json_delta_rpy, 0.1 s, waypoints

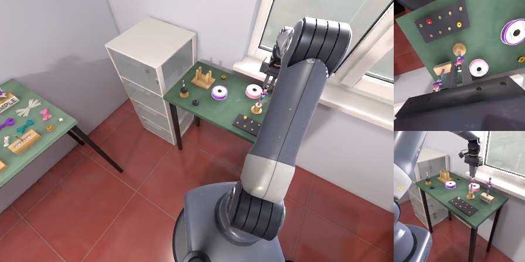R 576 -247 181, 0 0 -100, 64 77 0, 13. Base. Camera 10 145 755, 53 -6 -85, -11 -99 0

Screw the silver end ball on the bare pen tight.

{"arm": {"position": {"x": 0.6, "y": -0.3, "z": 0.5}, "rotation": {"roll": 0.2, "pitch": 0.2, "yaw": -40.9}, "grip": 0.00}, "base": {"forward": -0.1, "left": 0.0, "turn_left": 0.0}}
